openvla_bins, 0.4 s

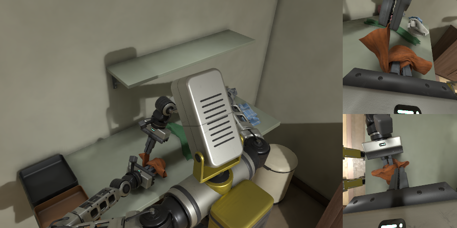R -95 148 1138, -34 86 38, -79 -48 38, 2. L -65 220 1180, 58 -24 78, 79 36 -49, 4. Base. Camera 917, 0 -80 -60

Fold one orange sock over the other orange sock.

133 129 123 135 123 134 8 128 128 128 128 128 128 0 128 128 128
